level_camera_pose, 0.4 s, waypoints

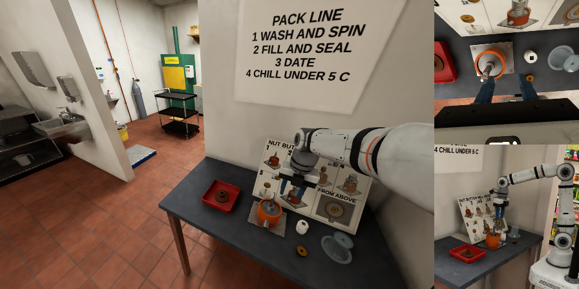R 270 426 369, -1 100 0, 89 1 -46, 45. Base. Camera 609, 0 51 86, 100 0 0
R568607342499600500589501454045 B500500500

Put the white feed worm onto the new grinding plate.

R581621335500600500589500454050
